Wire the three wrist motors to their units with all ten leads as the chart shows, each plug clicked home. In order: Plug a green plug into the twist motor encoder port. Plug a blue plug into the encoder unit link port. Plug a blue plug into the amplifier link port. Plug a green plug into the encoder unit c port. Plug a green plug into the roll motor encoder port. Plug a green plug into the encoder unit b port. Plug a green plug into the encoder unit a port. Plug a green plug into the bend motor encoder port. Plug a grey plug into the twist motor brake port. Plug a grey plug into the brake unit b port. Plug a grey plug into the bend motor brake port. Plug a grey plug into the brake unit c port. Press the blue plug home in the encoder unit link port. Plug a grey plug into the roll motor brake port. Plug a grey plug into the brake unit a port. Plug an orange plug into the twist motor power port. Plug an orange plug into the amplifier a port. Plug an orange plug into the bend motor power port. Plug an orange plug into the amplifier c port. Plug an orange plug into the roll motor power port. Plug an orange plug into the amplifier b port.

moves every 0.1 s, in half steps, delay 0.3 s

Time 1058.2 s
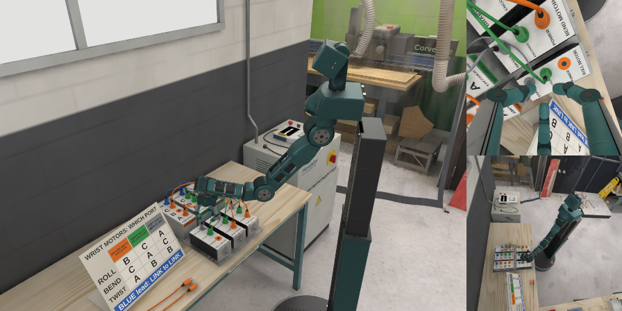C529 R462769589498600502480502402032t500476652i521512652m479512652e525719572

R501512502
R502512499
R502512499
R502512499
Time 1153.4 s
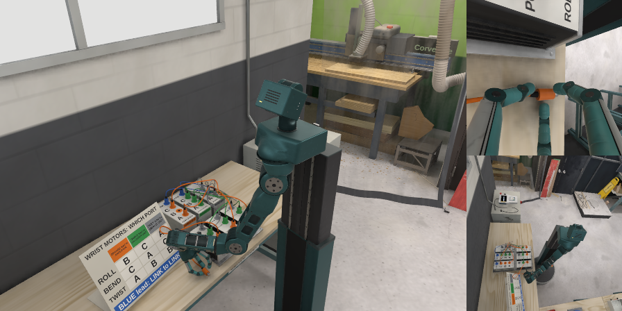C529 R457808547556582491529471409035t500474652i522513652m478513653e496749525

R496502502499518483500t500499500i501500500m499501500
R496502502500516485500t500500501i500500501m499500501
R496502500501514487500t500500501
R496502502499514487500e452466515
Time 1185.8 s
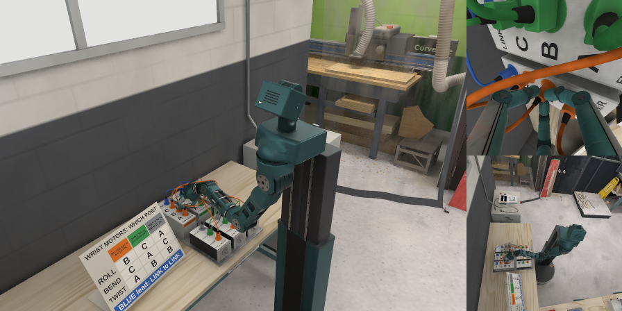C529 R423779626440579507530531410012t500483652i507504647m485509652e504746554

Rt499516492i491496496m519486487
Rt499516492i491496496m519485487
Rt499516492i492496496m519485487
R500496500t499516491i492496495m519485487
R500498500t499517491i492496495m519485487
R502500499t499517492i492496496m519485487
R502502499t499517492i492496496m519485487
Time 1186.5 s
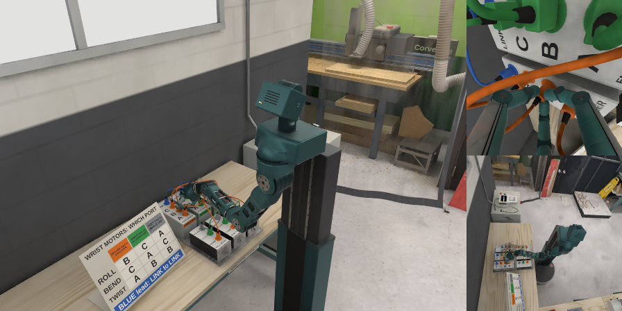C529 R423779626440579507530531410012t500483652i507504648m485509652e504746554

R502506499t499517491i492496496m519485487
R501508497t499517491i492496496m519485487
Rt499517491i492497496m519485487
R501510497t499517491i492497496m519485487
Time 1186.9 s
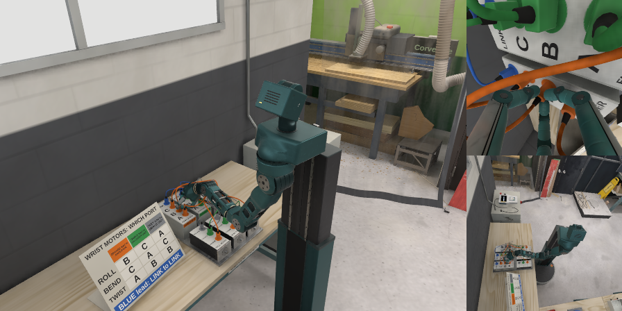C529 R423779626439579507530532410012t500483652i507504647m485509652e504746554

R501512497t499517491i493497496m519485487
R501514497t499517491i493497497m519485487
Rt499517491i493497497m519485487
R501514497t499517491i493497497m519484487
R501516497t499517491i493497497m519484487
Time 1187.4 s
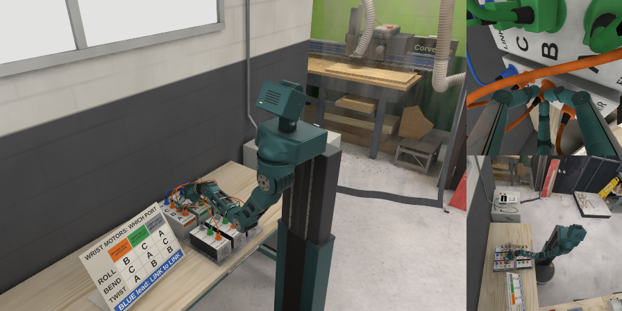C529 R423779626439578508530532410012t500483652i507504647m485509652e505746554

Rt499517491i493497498m519484487
Rt499517491i494497498m519484487
Rt499517491i494498498m519484487
R499518498t499517490i494498497m519484486
Rt499517490i494498497m519484486
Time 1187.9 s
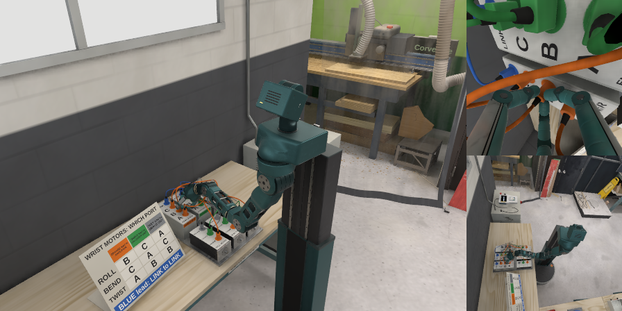C529 R423780626438578508530533410012t500483652i507504647m485509652e505746554

Rt499517491i494498498m519484486
Rt499517491i494498498m519484487
Rt499517491i495498498m519484487
Rt499517491i495498498m519484487
Rt499517492i495498499m519484487
R501518497t499517491i495498499m519484487
R503518497t499517491i495498499m519484487
R503520497t499518491i495498499m519484487
R503522497t499518491i495498499m519484487
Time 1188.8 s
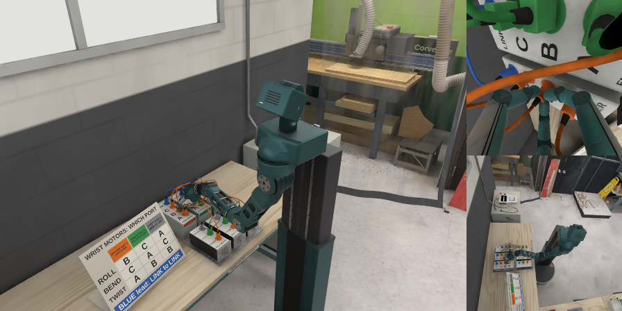C529 R423780626438578508530533410012t500483652i507504647m485509652e505746554

Rt499517491i496498499m519484487
R503524497t499517491i496498499m519484487
R502526495t499518491i496499499m519484487
Rt499518491i496499499m519484487
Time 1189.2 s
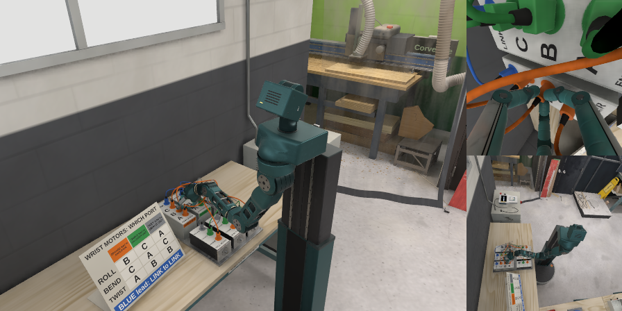C529 R424780626438578508530533410012t500483652i507504647m485509652e505746554

Rt499518491i496499499m519484487
Rt499517491i496499499m519483487
Rt499517491i497499500m519483487
Rt499518491m518483487
Rt499518490m518483486
Rt499518490i497499499m518483486
Rt499517491i496499499m518483487
Rt499517491i496499499m518483487
Rt499517491i496499499m518483487
R502522495t499517491i497499499m518483487
R503520497t499517491i497499499m518483487
R503516497t499517491i497499499m518483487
R503514497t499513494i497499500m515488491
R503512497t500504498i499500500m505495497
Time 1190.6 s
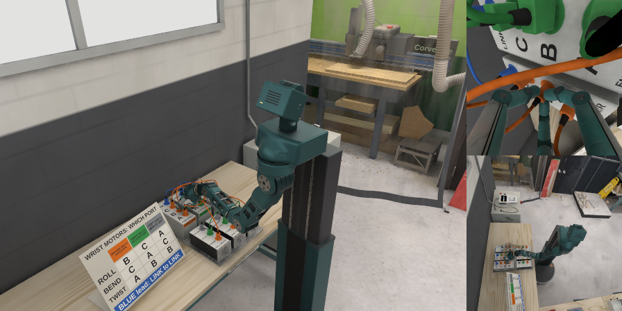C529 R423780626438578508529533410012t500483652i507504647m485509652e505746553

Rt500499500i501500500m499500500
Rt500499500
Rt500499500i502501500m499501500
Rt500499499i503501500
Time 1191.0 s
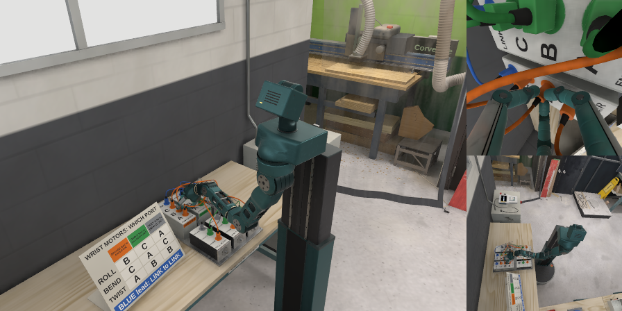C529 R423780626438578508530533410013t500483652i507504648m484509652e505746553

hold
R501504497
Rt500499500i501501500m499501500
R502496499t500499500
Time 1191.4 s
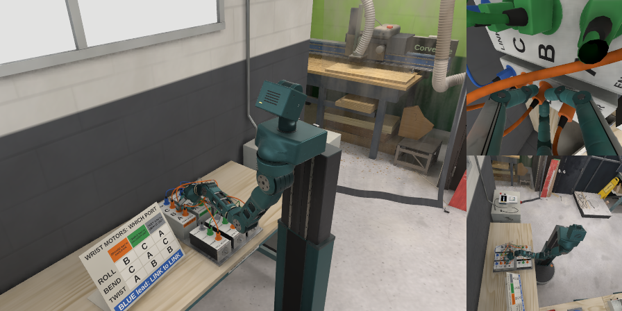C529 R424781626439579508530532410017t500480652i509505648m483510652e505746553

R502492499
R503490501
R503490501
R503488501
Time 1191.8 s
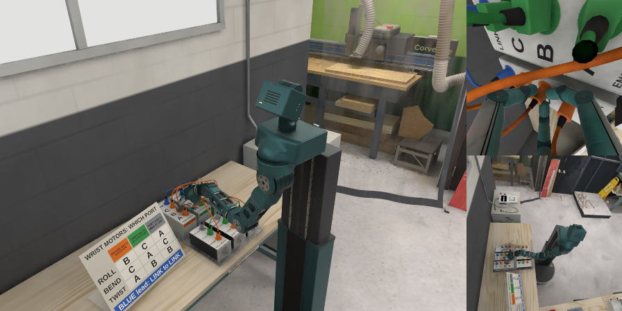C529 R424781625439579507530532410020t500478652i510506648m482511652e505746553

R502488499t500499501i505503503m499501500
R504484498i507504504
R504480498i507504504
R504478498i505503502
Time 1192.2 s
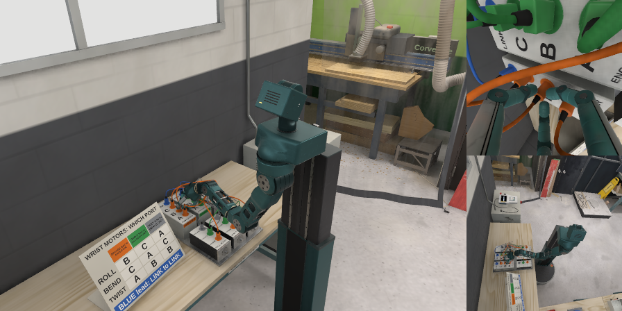C529 R424778625439579507530532410020t500478652i511506648m481511652e505746553

R506478498t500499500i504502501m499501500
R507476497
R508474494
R508474494
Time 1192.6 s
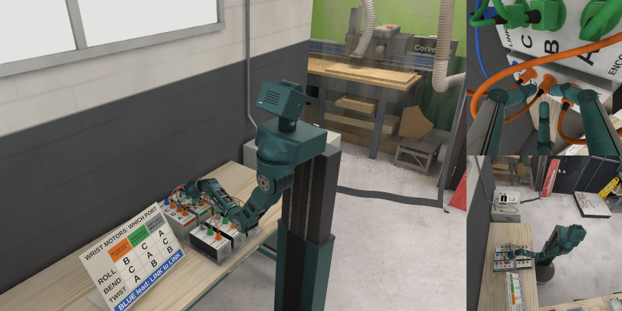C529 R425774625439579507530532410028t500477653i518511652m480511652e505746553

R507474495t500499500i501501500
R508472492
R508468492
R510470492
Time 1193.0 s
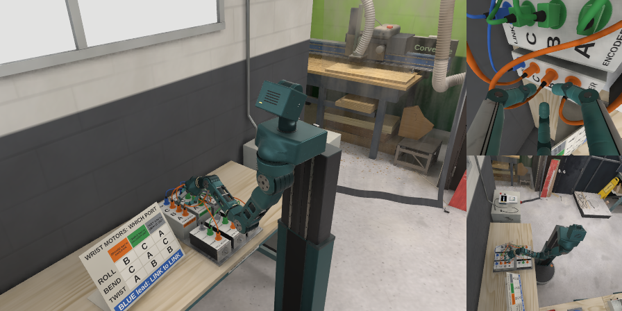C529 R427769624439579507530532410030t500476653i520512652m480512653e506747553

R510470492
R511472489
R512472486
R511474485
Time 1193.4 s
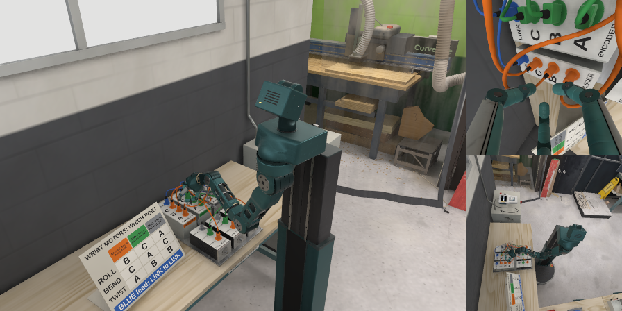C529 R429763623439579508530532410032t500476653i521512652m479512653e506747553

R509478485
R507486491
hold
hold
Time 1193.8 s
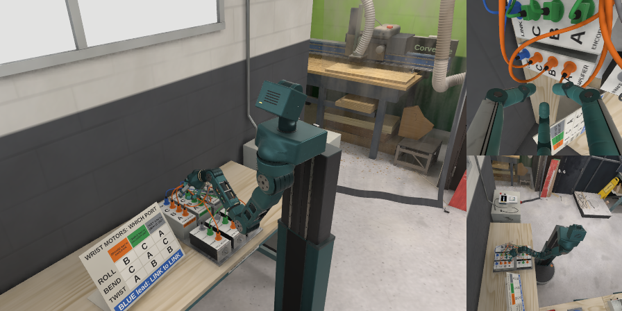C529 R431757620439579508530532410032t500476653i521512652m479512653e507747553

hold
R506486489m499501500
R512474478t500499500i501501500m498501500
R516468470
R515466468500498500500t500498500
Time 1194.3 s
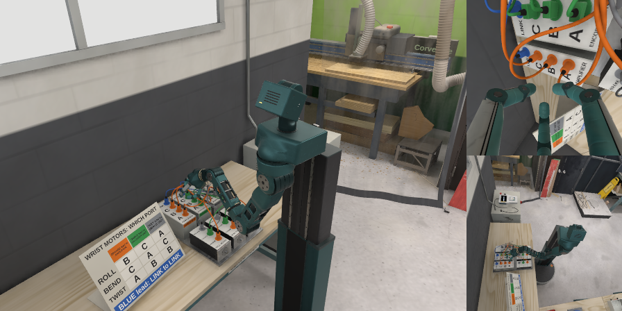C529 R432756619439579507530532410032t500476653i521512652m479512653e507747552

R513464464
R513466462500498500500t500497500i502501500m498501500
R508468458t500494500i506503500m494503500
R505470450499498498500t500498500i503501500m498501500
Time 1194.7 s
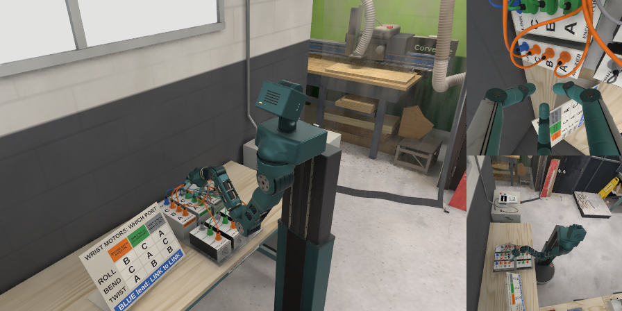C529 R435750613439579507530532410034t500474653i522513652m478513653e508748551

R504472442499496498500t500494500i506503500m494503500
R504474438t500498500i502501500m498501500
R501476435t500493500i507504500m493504500
R496478432498498501500t500498500i502501500m498501500
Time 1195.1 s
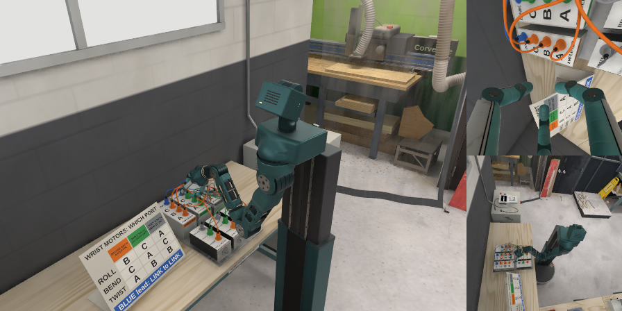C529 R437743604439579507531532411043t500470653i526515652m474515653e508749548

R493482431498496501500t500494500i506503500m494503500
R491488430t500498500i502501500m498501500
R488490429500496500500t500493500i506504500m494504500
R486490430t500498500i502501500m498501500
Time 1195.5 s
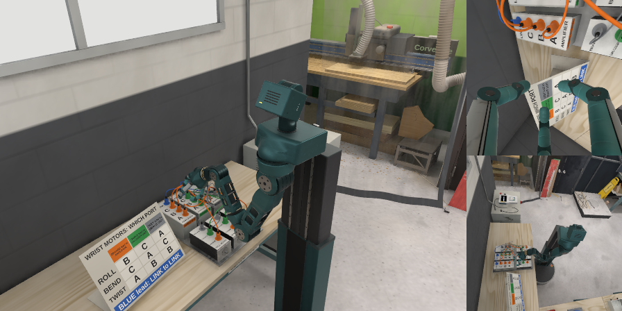C529 R437737591439579506532532411054t500464653i531518652m469518653e507750544

R485490433500496500500t500494500i506503500m494503500
R482492436t500498500i502501500m498501500
R479496439t500493500i506504500m494504500
R478498442499498498500t500498500i502501500m498501500
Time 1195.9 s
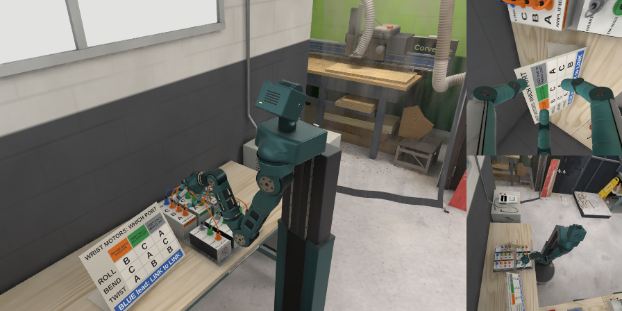C529 R435735576438579505534532412065t500459653i535520652m465520653e505751538

R479500444499496498500t500494500i506503500m494503500
R480500448t500498500i502501500m498501500
R482502451t500493500i506504500m494504500
R483500455498498501500t500498500i502501500m498501500
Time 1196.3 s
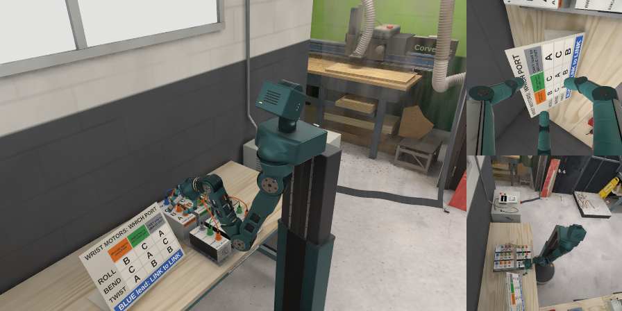C529 R431734563439579504536532412075t500454653i539523652m461523653e502752532

R482500458t500493500i506504500m494504500
R482500462t500490500i509505500m491505500
R489500474t500485500i514508500m486508500
R496500491t500484500i515509500m485509500
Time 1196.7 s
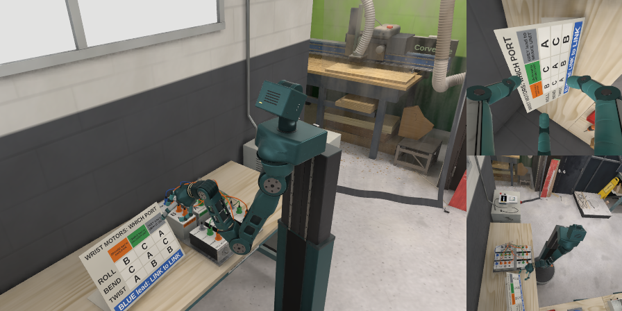C529 R427734552439579503537532413085t500449653i544525653m456525653e501751527

Rt500483500i516509500m484509500
Rt500482499i516509499m484509499
Rt500489500
Rt500494500i506503500
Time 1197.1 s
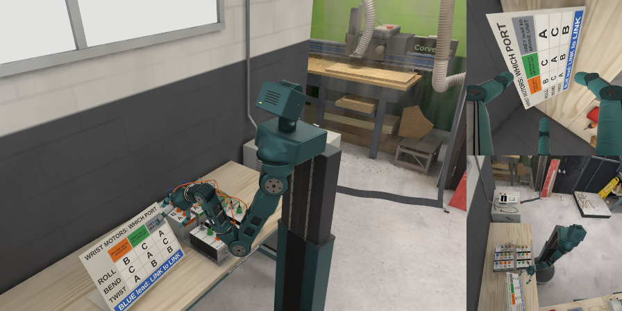C529 R425734546439579502537532413115t500434653i557533653m443533653e499751525

Rt500497500i502501500
hold
Rt500500499
Rt500501500
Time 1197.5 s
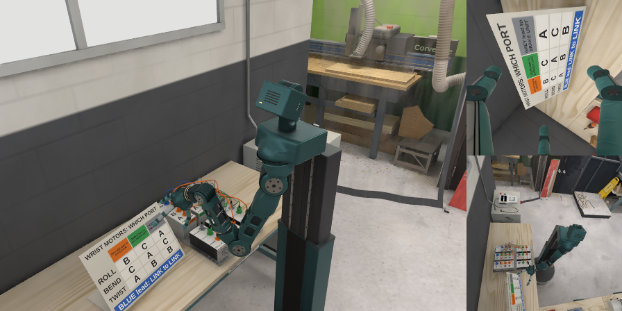C529 R425734547439579502537531413148t500417653i573542652m427542652e499751525

hold
hold
hold
hold
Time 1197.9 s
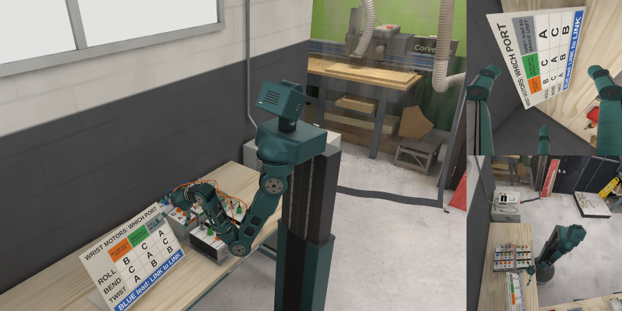C529 R425734547439579502537531413148t500416652i573542652m427542652e499751525

hold
hold
hold
hold
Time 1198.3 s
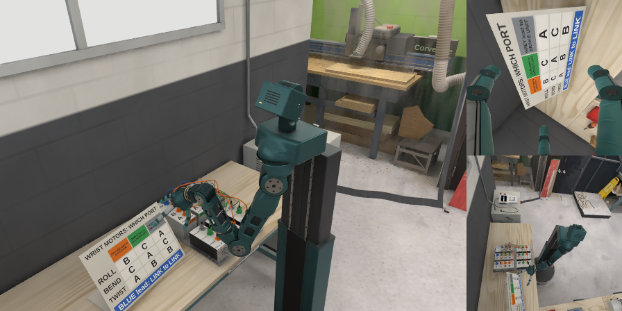C529 R425734547439579502537531413148t500416652i573542652m427542652e499751525

done
